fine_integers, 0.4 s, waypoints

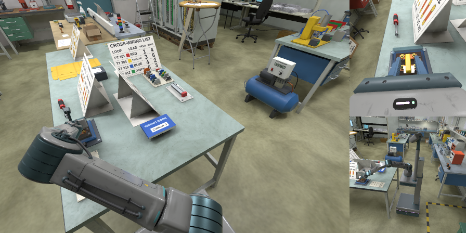R 801 258 96, 84 3 -54, 3 -100 0, 35. Base. Camera -5 108 722, 63 -38 -68, -51 -86 0
80064,25800,9571,-27379,-424,-15000,3540,0,0,0

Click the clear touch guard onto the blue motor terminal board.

79111,25743,10582,-27408,-429,-14977,3540,-1,0,-3
